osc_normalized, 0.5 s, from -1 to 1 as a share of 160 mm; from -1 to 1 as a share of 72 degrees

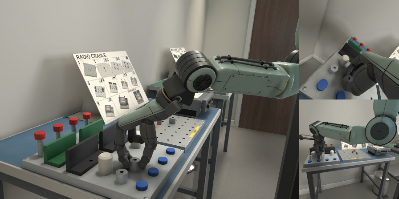R 519 -111 865, 0 0 -100, 64 -77 1, 18, tips 20 36 149, 31 72 150, 8 74 150, -13 48 78. Base. Camera 737 384 1157, -44 -87 -24, -90 44 5

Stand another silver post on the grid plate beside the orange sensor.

[-0.052, -0.090, 0.224, 0.000, 0.000, 0.000, 0.96, -0.004, 0.008, -0.002, -0.002, -0.011, -0.008, 0.006, -0.013, -0.003, 0.000, 0.000, -0.022, 0.000, 0.000, 0.000]
